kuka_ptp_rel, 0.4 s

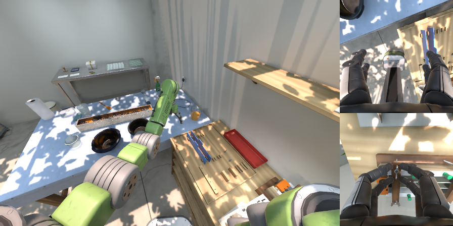R joints 99 4 53 50 128 137 6, 10 -668 158, -1 1 -100, 92 40 0, 13, tips 19 -14 146, 18 15 146, -18 13 147, -18 -15 147. L joints -23 65 -12 62 113 156 -134, 635 -38 291, 0 0 -100, 0 -100 0, 126, tips 18 74 147, 18 -74 147, -18 -74 147, -18 74 147. Torso joints 847. Base. Camera 116 -8 850, 73 -4 -68, -6 -100 0

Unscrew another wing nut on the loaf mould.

R: GRIP(5.1)
R: SET_thumb({thumb_x 0.0, thumb_y 8.2, thumb_z -1.0})
R: SET_index({index_x 0.0, index_y -10.9, index_z -2.4})
R: SET_middle({middle_x 0.0, middle_y -9.9, middle_z -1.6})
R: SET_ring({ring_x 0.0, ring_y 11.1, ring_z -2.4})
